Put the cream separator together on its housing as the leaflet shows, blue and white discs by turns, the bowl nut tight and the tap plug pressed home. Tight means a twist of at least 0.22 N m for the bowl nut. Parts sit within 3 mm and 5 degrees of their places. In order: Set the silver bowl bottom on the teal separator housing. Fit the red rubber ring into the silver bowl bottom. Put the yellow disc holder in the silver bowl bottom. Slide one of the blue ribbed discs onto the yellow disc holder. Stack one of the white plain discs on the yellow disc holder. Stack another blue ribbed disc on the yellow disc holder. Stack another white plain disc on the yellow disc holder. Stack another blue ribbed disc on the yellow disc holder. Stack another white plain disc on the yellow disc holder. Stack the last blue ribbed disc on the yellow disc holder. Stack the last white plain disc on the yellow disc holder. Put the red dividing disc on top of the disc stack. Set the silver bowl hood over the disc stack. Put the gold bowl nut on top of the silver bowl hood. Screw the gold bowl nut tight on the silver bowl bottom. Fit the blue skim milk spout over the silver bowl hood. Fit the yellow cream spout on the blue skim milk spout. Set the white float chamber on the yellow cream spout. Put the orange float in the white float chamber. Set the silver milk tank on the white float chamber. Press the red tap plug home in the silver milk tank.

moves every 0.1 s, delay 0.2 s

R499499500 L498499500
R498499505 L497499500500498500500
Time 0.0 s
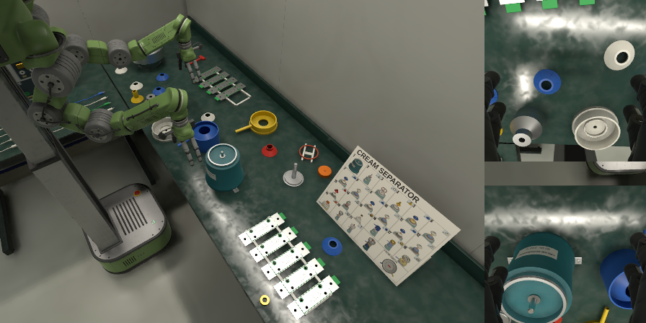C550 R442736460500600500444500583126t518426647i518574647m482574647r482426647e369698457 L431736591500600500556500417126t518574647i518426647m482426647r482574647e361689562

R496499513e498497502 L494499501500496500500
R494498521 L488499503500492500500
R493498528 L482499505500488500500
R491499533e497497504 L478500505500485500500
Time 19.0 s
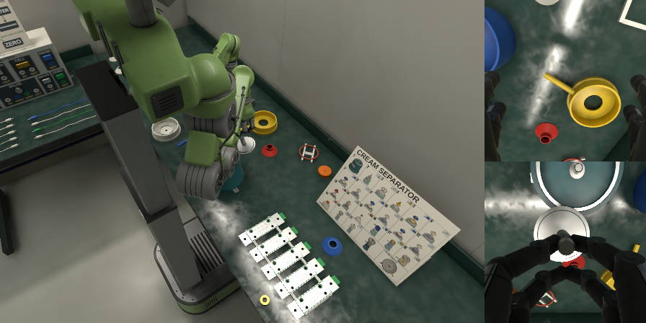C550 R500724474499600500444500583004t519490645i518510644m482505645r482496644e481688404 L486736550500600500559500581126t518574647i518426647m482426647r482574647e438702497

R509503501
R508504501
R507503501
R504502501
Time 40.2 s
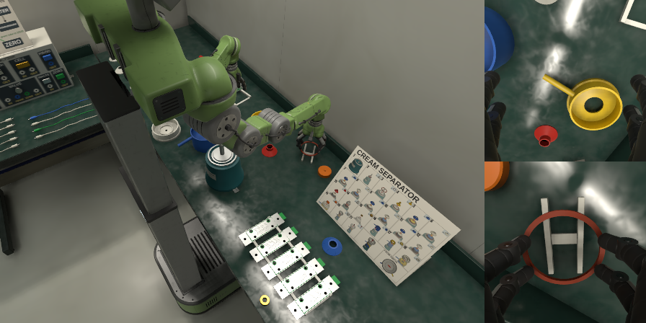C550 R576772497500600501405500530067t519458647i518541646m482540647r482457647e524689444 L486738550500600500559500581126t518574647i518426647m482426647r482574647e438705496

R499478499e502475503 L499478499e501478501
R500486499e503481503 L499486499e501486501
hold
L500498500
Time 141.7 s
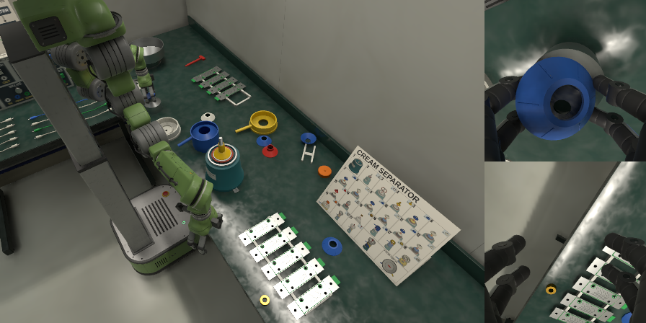C550 R469736365500600500542500591079t519453647i518548647m482548647r482452647e424685426 L374770585506599491476511596049t518534642i518469643m482469642r482530641e341703520

Lt500501500i500499500m500499500r500501500
L500500500501500500500t500506502i500493502m500493502r500507503
L500499500502500501500t500512504i500485505m500485505r500515506
L500499500503500502500t500513504i500484504m500484504r500517505
L500499500503500502500i500489502
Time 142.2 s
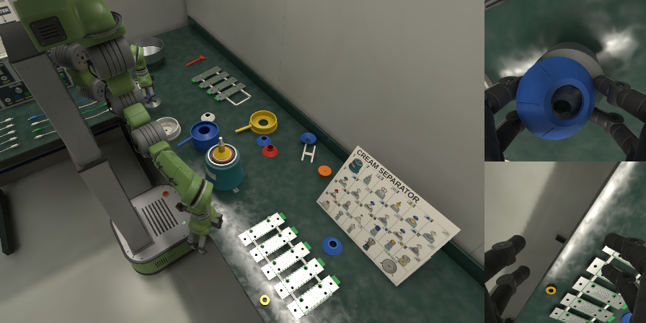C550 R469736365500600500542500591079t519453647i518548647m482548647r482452647e424685426 L374770585506599491476510596052t518536643i518468642m482467642r482532641e341703519

L500499499503500502500r500505501
L499499500503500502500m500498500
L499499500503500502500i500499500
L499500500503500502500
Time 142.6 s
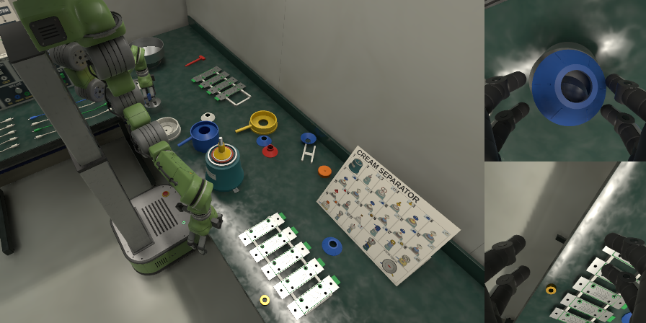C550 R469736365500600500542500591079t519453647i518548647m482548647r482452647e424685426 L374769584503600495475505597080t518548647i518452646m482452646r482549646e339703518

L500500500502500502500
L500500500501500501500
hold
hold
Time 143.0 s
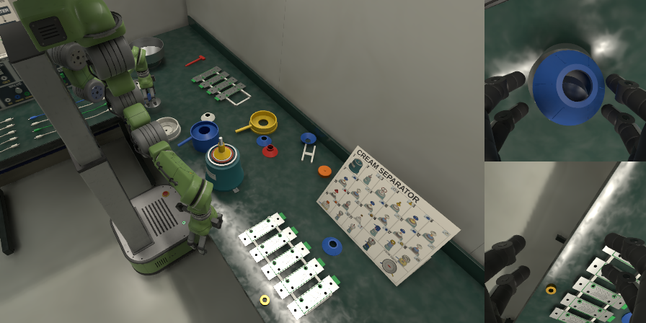C550 R469736365500600500542500591079t519453647i518548647m482548647r482452647e424685426 L374769584500600500475500597081t518549647i518452646m482451646r482549647e337703517

hold
L498497501500501498500t500501500i500498500m500499500r500501500
L498494501500503495500
L498492501499504492500i500499500
L497491502498505491500m500499500
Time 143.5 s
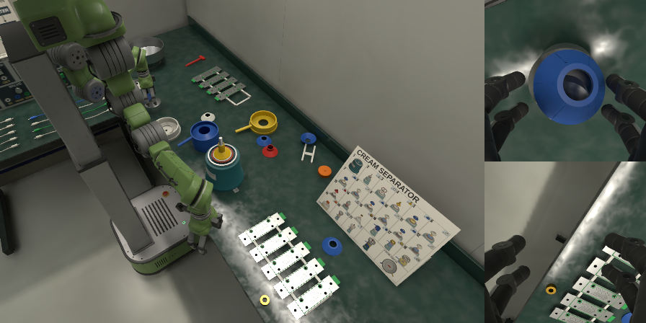C550 R469736365500600500542500591079t519453647i518548647m482548647r482452647e424685426 L374768584501600500476500597082t518549647i518451646m482451646r482549647e337703517

L495492502498506489500
L494495502499508487500
L492498502499508486500
L491499503500509485500
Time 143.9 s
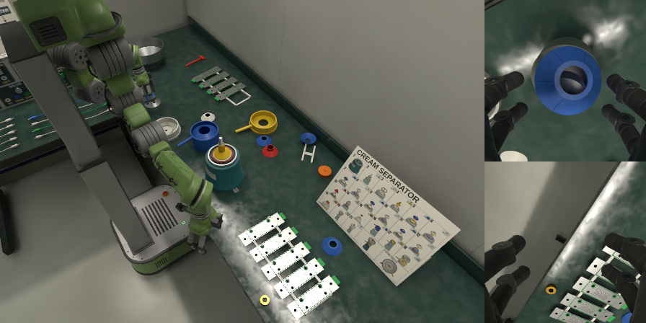C550 R469736365500600500542500591079t519453647i518548647m482548647r482452647e424685426 L373765585514599497483505598083t518549647i518450646m482451647r482550647e340702514

L490500503500509485500
L489501503500509486500
L490501503500508486500
L491501502500507487500
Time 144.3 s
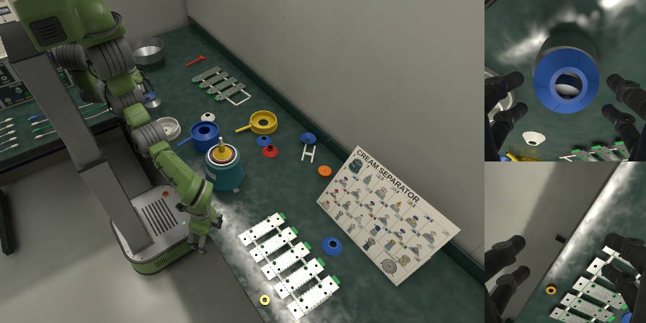C550 R469736365500600500542500591079t519453647i518548647m482548647r482452647e424685426 L371764585534594494497507600083t518549647i518450646m482450647r482550647e346702513

L493501502500506489500
L495501502500505492500
L498503501500504496500
L500505501500502498500
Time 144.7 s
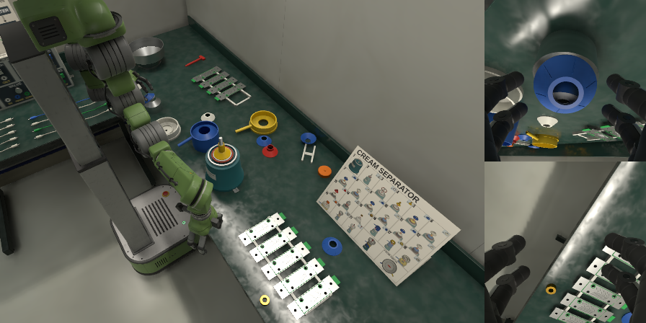C550 R469736365500600500542500591079t519453647i518548647m482548647r482452647e424685426 L368764586550586490509506599083t518549647i518450646m482450647r482550647e351702517

L503507500e499507500
L503506500
L502504499e500508497
Re500496500
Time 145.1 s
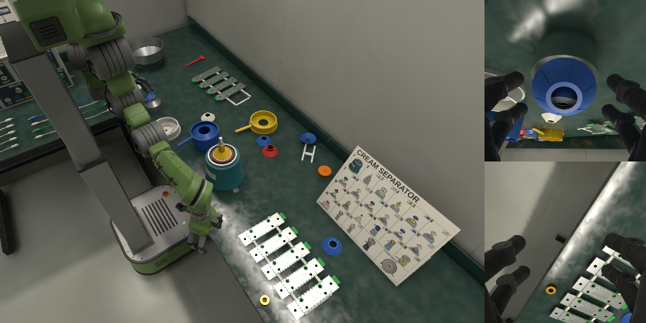C550 R469736365500600500542500591079t519453647i518548647m482548647r482452647e424685426 L368766586553584489512506599083t518549647i518450646m482450647r482550647e351704519

Le500502499
hold
hold
L501500501t500497500i500503500m500503500r500498500
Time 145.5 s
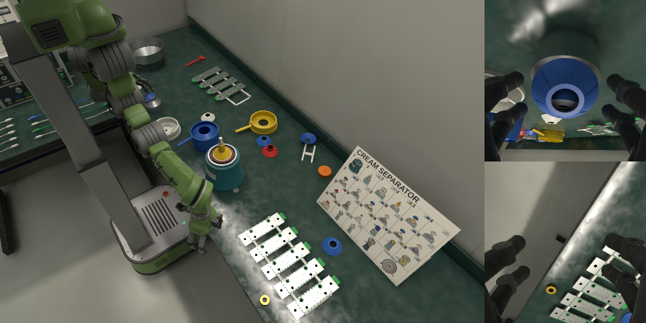C550 R469735365500600500542500591079t519453647i518548647m482548647r482452647e424685426 L368767585553584489512506599083t518549647i518450646m482450647r482550647e351705519

L502503500t500498500e499505499
L502504500t500494500i500509500m500509500r500492500
L502504500t500497500i500503500m500503500r500496500e499509498
Re500497500 L503503500i500505500m500505500r500495500
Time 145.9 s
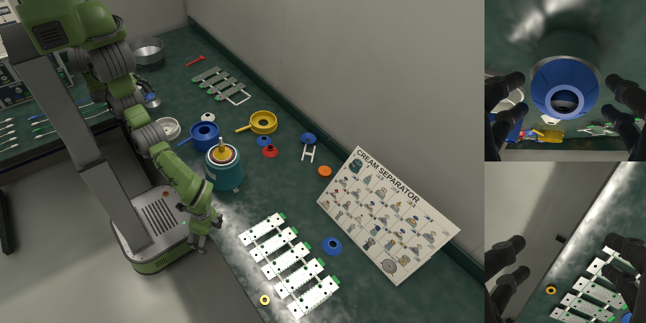C550 R469736365500600500542500591079t519453647i518548647m482548647r482452647e424686426 L369767585553584489512506599080t518548647i518452646m482452646r482549647e351706518

L502503500t500502500i500499500m500499500r500501500e499508498
Re500496500 Lt500501500
Li500498500m500498500e500506500
Lt500499500
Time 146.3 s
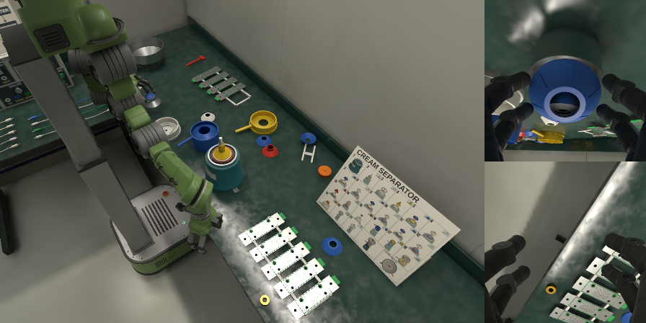C550 R469735365500600500542500591079t519453647i518548647m482548647r482452647e424686426 L370769585553584489512506599072t518545647i518457646m482457647r482543647e351708518

hold
Lt500498498i500503496m500503496r500497497
L500501500t500499500i500503500m500503500r500498500
Lt500494500i500508499m500508499r500492500
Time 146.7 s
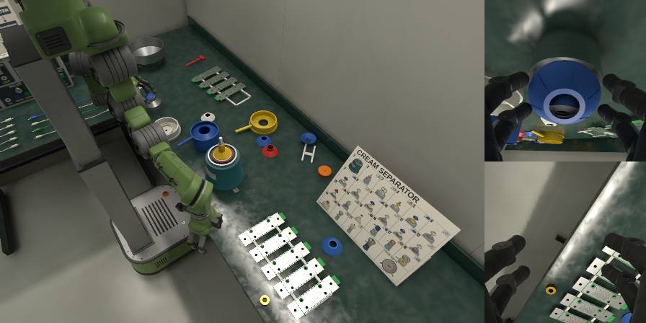C550 R469736365500600500542500591079t519453647i518548647m482548647r482452647e424686426 L370769585553584489512506599074t518545647i518456646m482456647r482545647e351710518

Lt500498499i500501500m500501500r500499500
L499500501t500496499i500505499m500505499r500495499
Li500505499m500504499r500495499
Lt500497500r500495499
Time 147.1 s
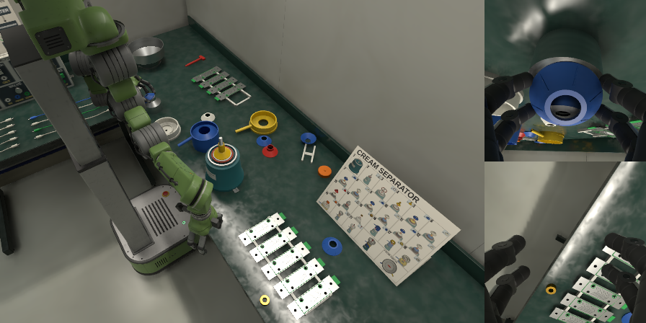C550 R469736365500600500542500591079t519453647i518548647m482548647r482452647e424686426 L370769585553584489512506599065t518541646i518460645m482461645r482540646e351710518

hold
hold
hold
hold
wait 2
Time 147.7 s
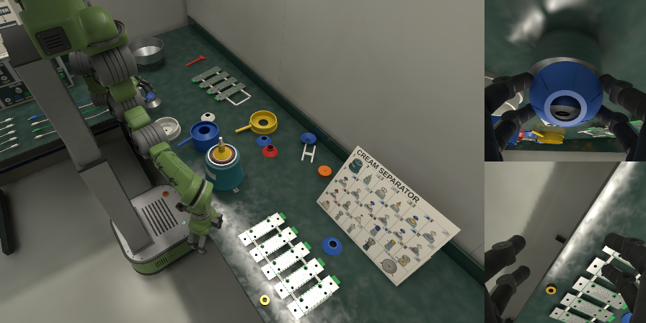C550 R469736365500600500542500591079t519453647i518548647m482548647r482452647e424686426 L370769585553584489512506599063t518540646i518461644m482462644r482539645e351710518

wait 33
L498497501
L497493501
L497491501
L497492501
L498493500500500501500
L500494500500500502500
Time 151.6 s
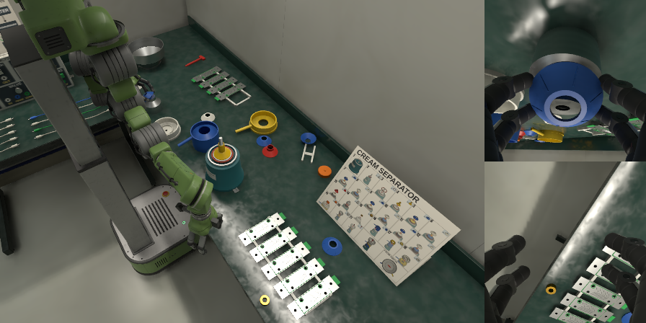C550 R469736365500600500542500591079t519453647i518548647m482548647r482452647e424686426 L369767585553584489512506599063t518540646i518461644m482462644r482539645e351710518

L502493500500501504500
L503492500501501506500
L504491499503501508500
L506490499503501509500
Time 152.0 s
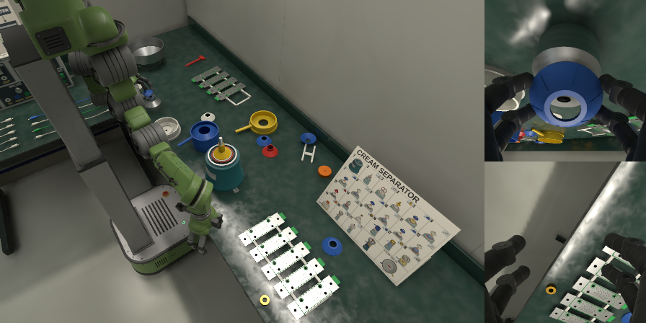C550 R469736365500600500542500591079t519453647i518548647m482548647r482452647e424686426 L370764585551586489512506599063t518540646i518461644m482462644r482539645e350709517

L508491499503501510500
L511492499503502510500
L517494499502503508500
L523495500502504505500
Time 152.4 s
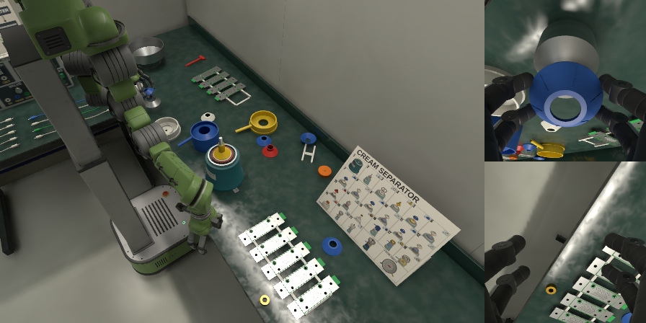C550 R469736365500600500542500591079t519453647i518548647m482548647r482452647e424686426 L372760585539592492513504599063t518540646i518461644m482462644r482539645e347708514

L527497500502504504500
L528498499502504504500
L529498498501504503500
L528499497501504503500
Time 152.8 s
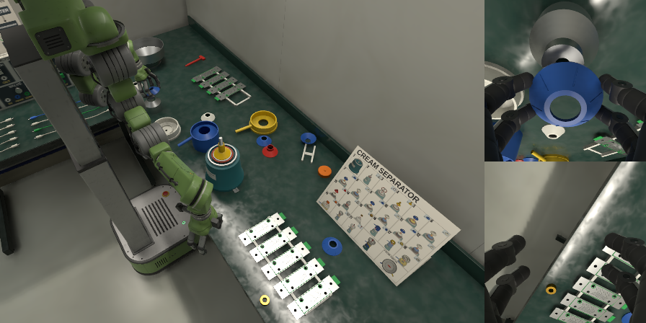C550 R469736365500600500542500591079t519453647i518548647m482548647r482452647e424686426 L381758584529596493518502598063t518540646i518461644m482462644r482539645e342708516

L528499497501504503500
L528499497502504504500
L529498498502504504500
L528498498501504503500
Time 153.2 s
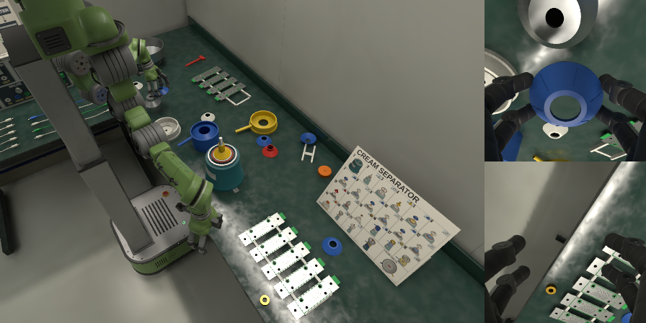C550 R469736365500600500542500591079t519453647i518548647m482548647r482452647e424686426 L393758583523597494523501597063t518540646i518461644m482462644r482539645e339710522

L528498498501504503500
L528498498502504503500
L528498498502504504500
L527499499501504504500
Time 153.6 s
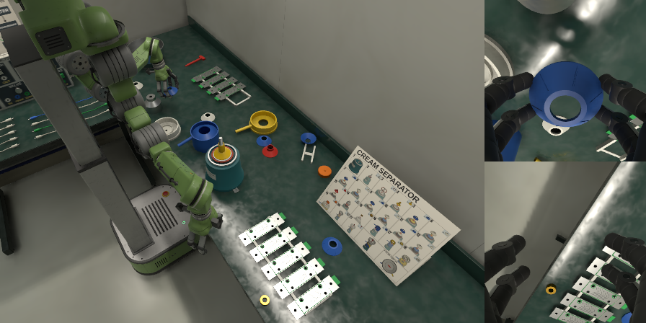C550 R469736365500600500542500591079t519453647i518548647m482548647r482452647e424686426 L404757582516599495529500596063t518540646i518461644m482462644r482539645e342710531

L528499498501504503500
L528498498502504503500
L528498498502504504500
L528498498501504504500
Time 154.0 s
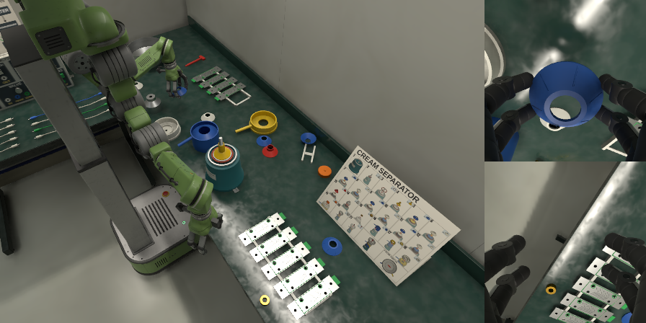C550 R469736365500600500542500591079t519453647i518548647m482548647r482452647e424686426 L416757581510599497534500594063t518540646i518461644m482462644r482539645e350710538

L528498498501504503500
L526499499501504503500
L522499499501504503500
L517499499501503502500
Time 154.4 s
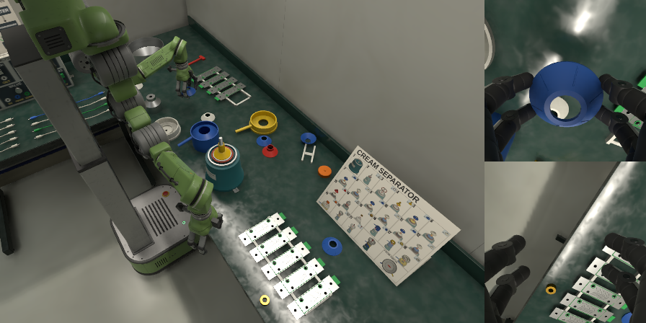C550 R469736365500600500542500591079t519453647i518548647m482548647r482452647e424686426 L428756580504600498540500592063t518540646i518461644m482462644r482539645e361709544

L509499499501502501500
hold
hold
hold
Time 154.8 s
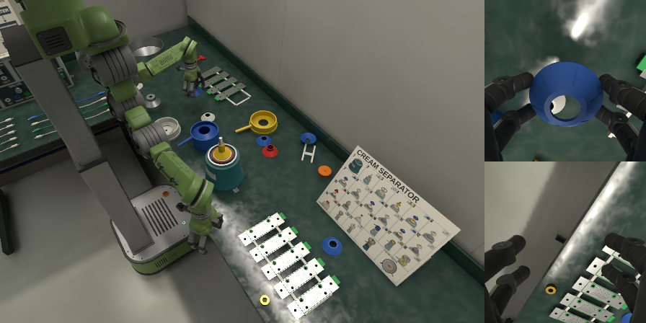C550 R470736365500600500542500591079t519453647i518548647m482548647r482452647e424686426 L436756580500600500544500590063t518540646i518461644m482462644r482539645e368707546

hold
hold
Re500496500 L505499495e503493499
L512498488500501500500
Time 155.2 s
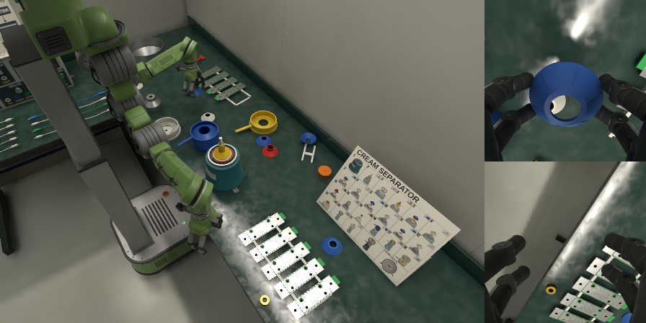C550 R469736365500600500542500591079t519453647i518548647m482548647r482452647e424686426 L436756580500600500544500590063t518540646i518461644m482462644r482539645e368707546

L518497482500502500500
L522497479500503500500
L525496478500504499500
L525497478500504499500
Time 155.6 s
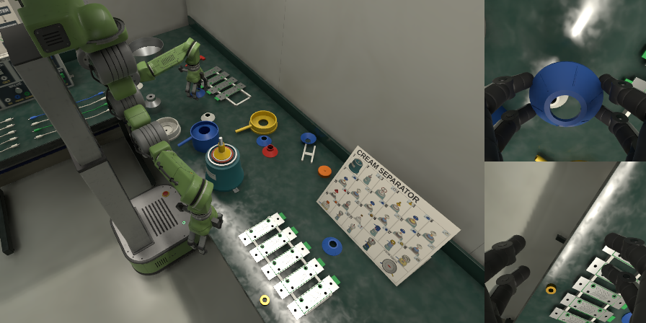C550 R469736365500600500542500591079t519453647i518548647m482548647r482452647e424685426 L441756576499600500545500589063t518540646i518461644m482462644r482539645e371705546

L524498478500503500500
L524497477500503500500
L523496477499503499500
L524496477499503499500
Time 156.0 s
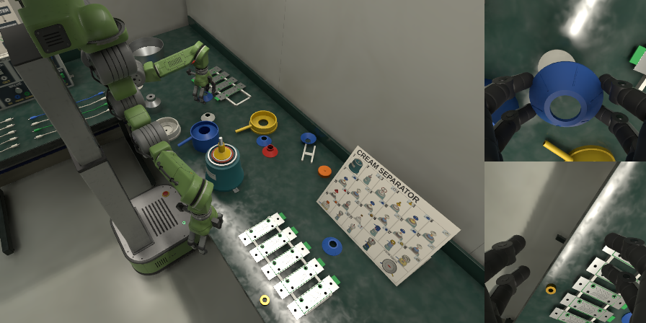C550 R469736365500600500542500591079t519453647i518548647m482548647r482452647e424685426 L452755567499600501549500587063t518540646i518461644m482462644r482539645e379703545

L524496477500504499500
L524497477500504499500
L524497476500503499500
L523497476500503499500
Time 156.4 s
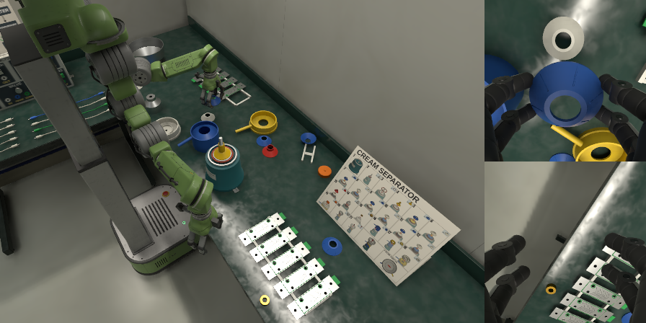C550 R469736365500600500542500591079t519453647i518548647m482548647r482452647e424685426 L462754557499600500554500584063t518540646i518461644m482462644r482539645e387700543

L522495475500504499500
L521493475499504499500
L518491474499503500500
L516489474500503500500
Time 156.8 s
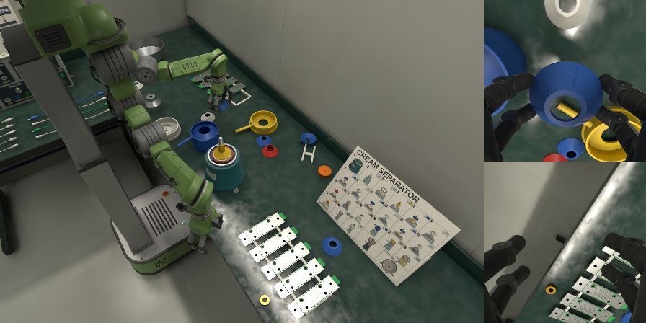C550 R469736365500600500542500591079t519453647i518548647m482548647r482452647e424685426 L472753547500600501558500582063t518540646i518461644m482462644r482539645e396696540

L513487475500503499500
L510485476500504499500
L507484476
L506484477500503500500
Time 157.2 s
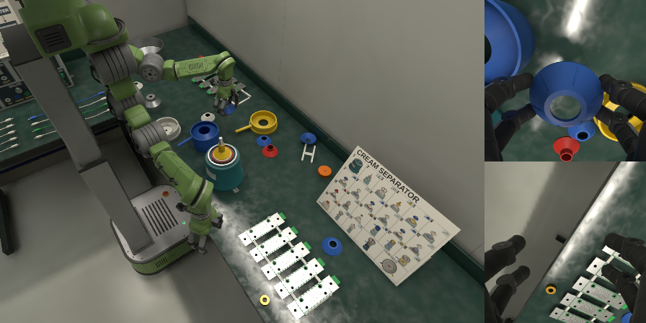C550 R469736365500600500542500591079t519453647i518548647m482548647r482452647e424685426 L480749536499600501562500579063t518540646i518461644m482462644r482539645e403690536

L504484478499503500500
L503483478499503500500
L501482478500503500500
L501482477500503500500
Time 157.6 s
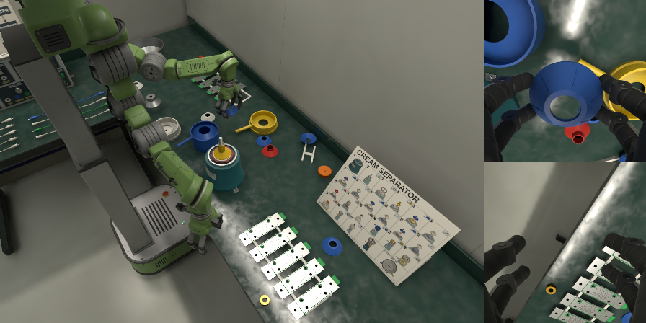C550 R469736365500600500542500591079t519453647i518548647m482548647r482452647e424685426 L483743526499600500565500576063t518540646i518461644m482462644r482539645e407686532

L502481477499503500500
L502482477500503500500
L501482477500503500500
L501481477500503500500
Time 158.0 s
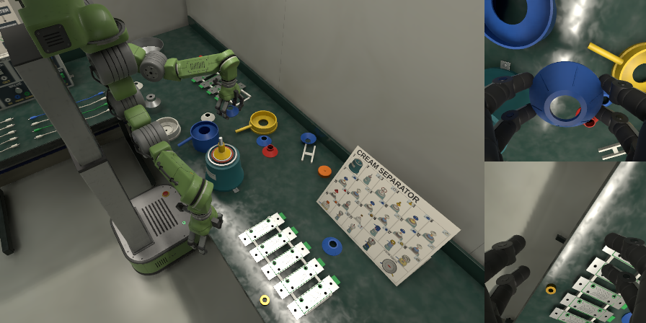C550 R469736365500600500542500591079t519453647i518548647m482548647r482452647e424685426 L485736517500600500568500573063t518540646i518461644m482462644r482539645e409683527

L501481478499503500500
L501482477499503500500
L499484476500503500500
L498484475500503500500
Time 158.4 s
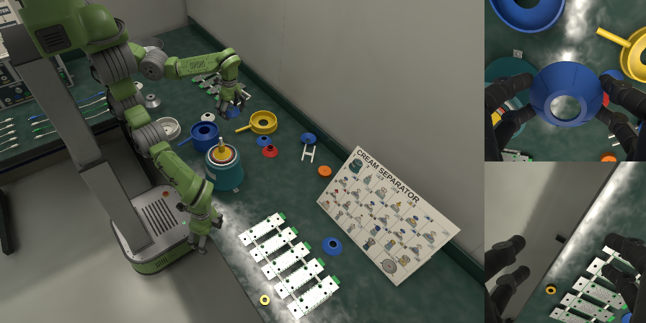C550 R469736365500600500542500591079t519453647i518548647m482548647r482452647e424685426 L486728507499600500571500570063t518540646i518461644m482462644r482539645e411678523

L496487475500503500500
L495488476500503500500
L494492476500503500500
L494494476499503500500
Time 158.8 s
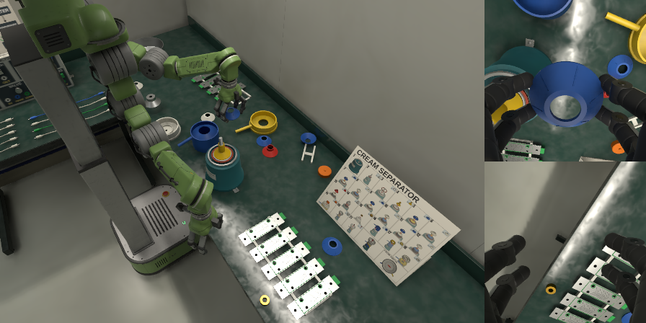C550 R469736365500600500542500591079t519453647i518548647m482548647r482452647e424685426 L486722497499600500574500567063t518540646i518461644m482462644r482539645e413674518

L493496476499503501500
L492497476500503501500
L491498476500503501500
L490499477500503500500
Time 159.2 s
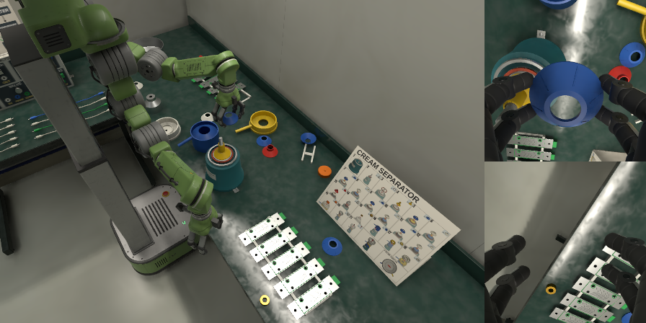C550 R469736365500600500542500591079t519453647i518548647m482548647r482452647e424685426 L484720487499600500577501564063t518540646i518461644m482462644r482539645e413671513

L490499476499503500500
L490499476499502500500
L491499477500502501500
L491500478500503501500
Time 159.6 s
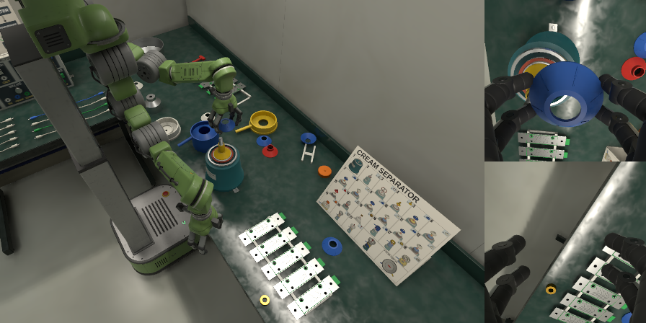C550 R469736365500600500542500591079t519453647i518548647m482548647r482452647e424685426 L481720476498600500580502560063t518540646i518461644m482462644r482539645e412670507

L492500480
L492500483499502500500
L495499491
hold
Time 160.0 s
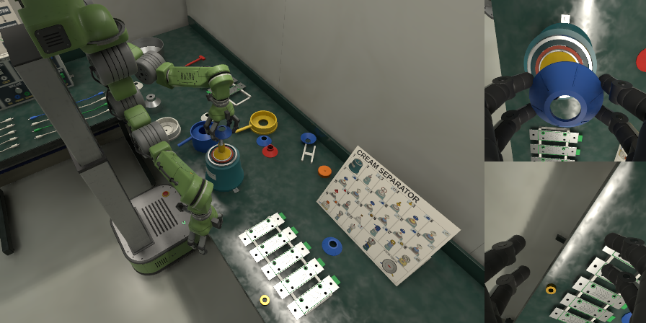C550 R469736365500600500542500591079t519453647i518548647m482548647r482452647e424685426 L478720467496600500582503558063t518540646i518461644m482462644r482539645e412668502

L498498501500500500500
hold
hold
hold
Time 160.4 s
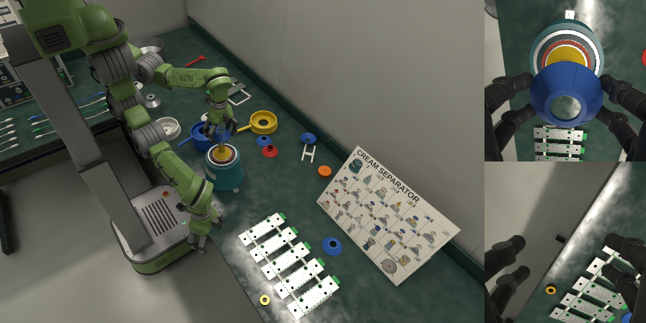C550 R469736365500600500542500591079t519453647i518548647m482548647r482452647e424685426 L477720464496600500582503557063t518540646i518461644m482462644r482539645e412668501

hold
L497499500
hold
L497499500
hold
